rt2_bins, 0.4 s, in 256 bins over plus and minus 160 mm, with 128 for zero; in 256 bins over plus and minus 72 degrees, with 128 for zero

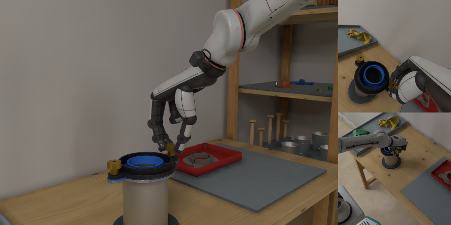R 601 70 188, 3 2 -100, 98 19 3, 17, tips 20 47 177, 35 85 178, 9 84 178, -14 60 80, -31 59 72. Base. Camera 27 574 404, 74 -64 -18, -65 -76 0

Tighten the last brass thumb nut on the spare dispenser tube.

0 128 129 129 128 128 102 251 128 128 128 128 128 128 128 128 128 128 128 128 128 128 128 128 128 128
